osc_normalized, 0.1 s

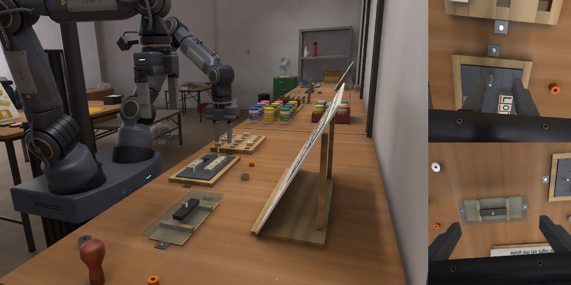R 422 -216 255, 0 0 -100, 0 100 0, 110. L 416 191 78, 0 -1 -100, 100 -2 0, 36. Base. Camera 799 -828 361, -37 89 -26, 93 37 -4

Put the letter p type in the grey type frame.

[0.000, 0.000, 0.000, 0.000, 0.000, 0.000, -1.00, 0.055, 0.135, 0.005, 0.000, 0.000, 0.000, 0.35, 0.000, 0.000, 0.000]
